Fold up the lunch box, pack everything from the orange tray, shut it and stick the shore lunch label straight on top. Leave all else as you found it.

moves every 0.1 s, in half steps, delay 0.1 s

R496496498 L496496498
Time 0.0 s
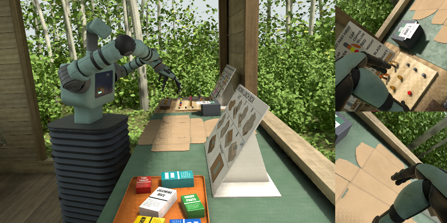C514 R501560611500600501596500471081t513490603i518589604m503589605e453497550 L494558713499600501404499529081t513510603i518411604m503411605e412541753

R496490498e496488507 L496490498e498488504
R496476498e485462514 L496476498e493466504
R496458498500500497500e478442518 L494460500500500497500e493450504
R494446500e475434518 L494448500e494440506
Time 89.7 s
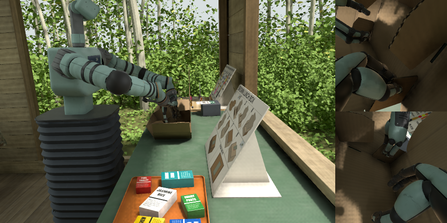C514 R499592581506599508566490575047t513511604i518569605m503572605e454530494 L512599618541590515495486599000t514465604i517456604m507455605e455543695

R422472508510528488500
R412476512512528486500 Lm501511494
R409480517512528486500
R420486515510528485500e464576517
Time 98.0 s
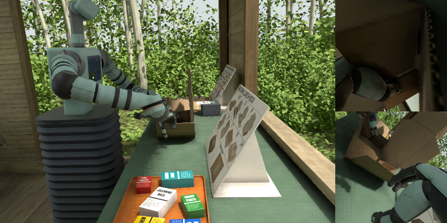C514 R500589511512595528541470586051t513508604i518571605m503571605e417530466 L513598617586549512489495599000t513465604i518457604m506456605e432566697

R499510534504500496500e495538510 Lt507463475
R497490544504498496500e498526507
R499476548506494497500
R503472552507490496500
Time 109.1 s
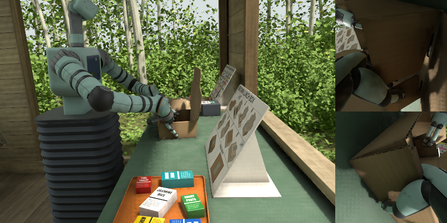C514 R507606556538592492508506600012t510531603i517553604m504558604e440543485 L510596618578562513489493599021t514477605i518443605m503444605e438560699

L504492502500500517500
L503496500500500511500
Lm501500500
hold
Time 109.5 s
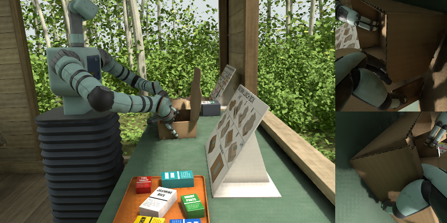C514 R507606556538592492508506600013t510531603i517553604m504559604e440543485 L510595618570570513490492599030t513482605i518440605m503439606e443555699

hold
hold
hold
L504500502
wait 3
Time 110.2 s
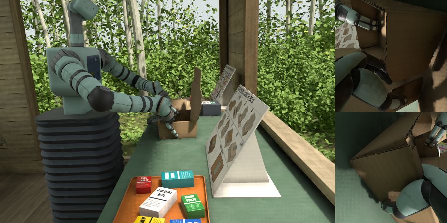C514 R507606556538592492508506600013t510531603i517553604m504559604e440543485 L511595618570570513490491599030t513482605i518440605m504439606e443555699

R500528497502498493500t504510497
R500528497503498489500
R500530497503498486500
R499532496505496485500
R499532496503496486500
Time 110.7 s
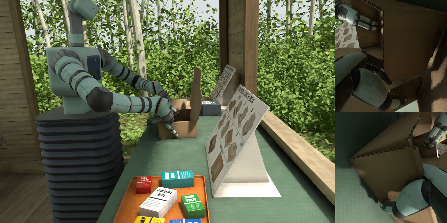C514 R507605556541591493508504600013t511530603i517553604m504559604e439544485 L511595618570570513490491599030t513482605i518440605m504439606e443555699

R497534497502498487500
hold
R497534497503498489500
hold
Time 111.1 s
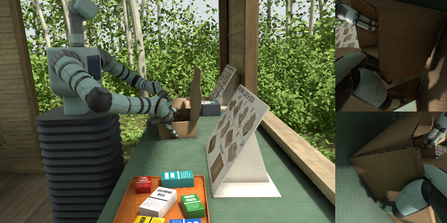C514 R507605556542590494507503600014t512530603i517552604m504559604e438544484 L511595618570570513490491599030t513482605i518440605m504439606e443555699

R497534497502498487500
hold
hold
R497532497t503515495i500497499m500499500
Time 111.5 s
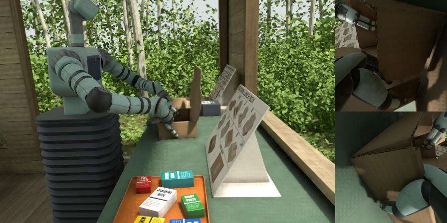C514 R507605556543590495507503600014t512530603i517552604m504559604e438544484 L511595618570570513490492599030t513482605i518440605m504439606e443555699

R499530496t505526487i500489495m500495498
Rt506534480i499483492m500491497
R497528497
Rt506534479i500482492m500494498
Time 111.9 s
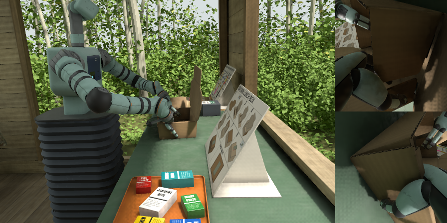C514 R507605556543590495507503600008t512532603i516552603m504554602e438544484 L511595618570570513490491599030t513482605i518440605m504439606e443555699

hold
hold
Rt506534479
R494528497i493484493 L500498497
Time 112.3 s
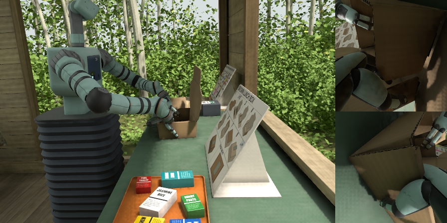C514 R508605556544590495507502600007t513532603i524550603m504553602e438544484 L511595618570570513490492599030t513482605i518440605m504439606e443555699

hold
hold
Ri500482492
hold
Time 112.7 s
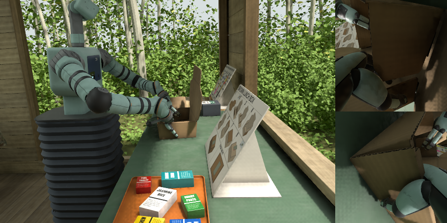C514 R507605556543590495507503600008t512532603i515552603m504553602e438544484 L511595618570571513490491599030t513482605i518440605m504439606e443555699

hold
R497530497t506530483i499485494m500497499
Rt505527486i499487495m500498500
R497532497t504525488i499489496m500499500
Rt504523489i500490496m500499500
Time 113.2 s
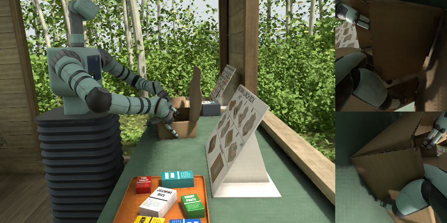C514 R507605556543590495507502600008t512532603i517552603m504553602e438544484 L511595618570570513490491599030t513482605i518440605m504439606e443555699

Rt504522490i500491497
Rt504521490m500499500
Rt504521491i500492497m500500501
Rt504520491
hold
Rt503520492i499492498
Rt503519492m500500499
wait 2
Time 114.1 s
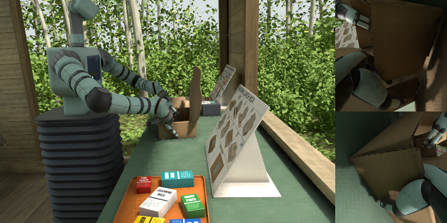C514 R507605556543590495507503600009t512532603i517552604m504555603e438544484 L511595618570570513490491599030t513482605i518440605m504439606e443555699

L501494501507488502500
L504492504511476503500
L503494503508482500500
hold
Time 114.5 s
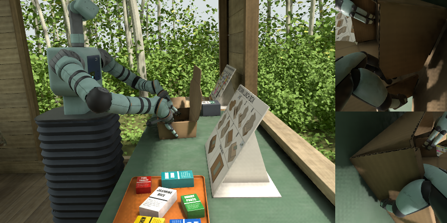C514 R507605556543590495507503600009t512532603i517552604m504555603e438544484 L511594620567570523480487597030t513482605i518440605m504439606e444556697

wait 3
L500498497
hold
L500498497
L500498497
hold
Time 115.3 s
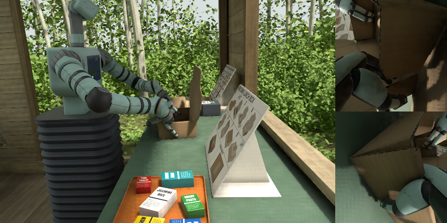C514 R507605556543590495507503600009t512532603i517552604m504555603e438544484 L511594620567570525479486597030t513482605i518440605m504439606e444557696

hold
Lt500494500i500504500m500506500
hold
Li500504500m500506500
Lt500495500i500505500m500506500
Lt500496500m500506500
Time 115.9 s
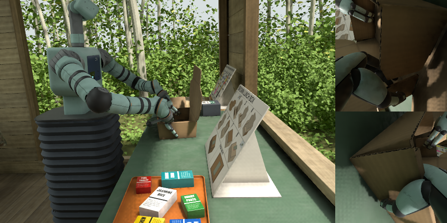C514 R507605556543590495507503600009t512532603i517552604m504555603e438544484 L511594619567570525479486597020t513477605i518443605m504445606e444557696

Lt500495500i500505500m500506500
Lt500495500i500505500m500506500
Lt500495500i500505500m500506500
Lt500495500i500505500m500506500
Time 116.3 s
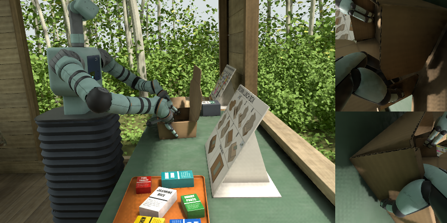C514 R507605556543590495507503600009t512532603i517552604m504555603e438544484 L511594620567570525479486597008t513472605i518449605m504452606e444557696

Lt500495500i500505500m500504499
Lt500500499i500505500m500501499
Lt500497499m500503499
Lt501485495i499507497m500507497
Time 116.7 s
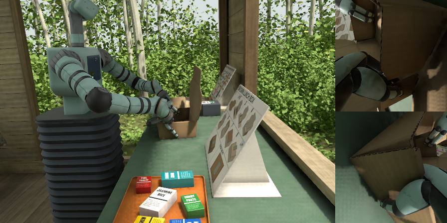C514 R507605556543590495507503600009t512532603i517552604m504555603e438544484 L511594620567570525479486597002t513469605i518455606m504455606e444557696

Lt503473487i498514492m500511494
Lt505465480i498519488m501514492
Lt505467481i497518489
Li497517490
